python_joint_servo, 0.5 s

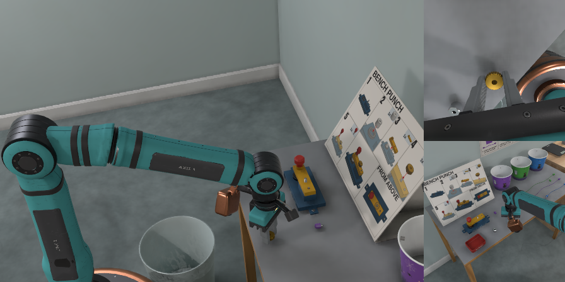R joints -17 -3 115 0 68 -144, 578 163 27, 0 0 -100, -32 -95 0, 27. Camera 828 -880 1228, -26 73 -63, 96 25 -11
arm.servo_j([-0.305, -0.051, 2.006, 0.001, 1.184, -2.512])
arm.gripper.move(0.027)

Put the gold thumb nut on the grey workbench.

arm.servo_j([-0.306, -0.044, 2.021, 0.001, 1.162, -2.510])
arm.gripper.move(0.000)
